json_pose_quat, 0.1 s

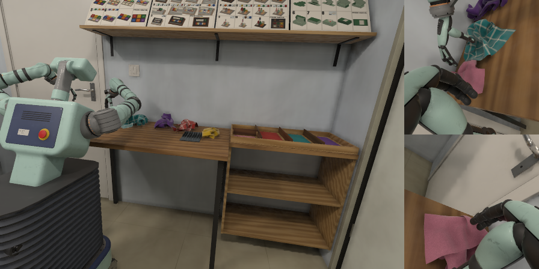R 669 96 918, 0 0 -100, 50 87 0, 79, tips 13 -6 105, 18 85 105, 3 87 105. L 489 263 983, 0 0 -100, -77 63 0, 44, tips 13 -11 104, 17 -67 105, 4 -68 105. Base. Camera -648 -791 1158, 95 14 -27, 16 -99 6
{"right": {"position": [0.669, 0.096, 0.918], "rotation": [0.000, -0.260, -0.966, 0.001], "gripper": 0.079, "thumb": [0.013, -0.006, 0.105], "index": [0.018, 0.085, 0.105], "middle": [0.003, 0.087, 0.105]}, "left": {"position": [0.489, 0.263, 0.983], "rotation": [0.000, -0.429, 0.903, -0.001], "gripper": 0.044, "thumb": [0.013, -0.011, 0.104], "index": [0.017, -0.067, 0.105], "middle": [0.004, -0.068, 0.105]}, "base": [0.000, 0.000, 0.000]}

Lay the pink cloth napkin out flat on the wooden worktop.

{"right": {"position": [0.676, 0.106, 0.897], "rotation": [0.000, -0.262, -0.965, 0.001], "gripper": 0.070, "thumb": [0.013, 0.000, 0.104], "index": [0.018, 0.079, 0.105], "middle": [0.003, 0.079, 0.105]}}
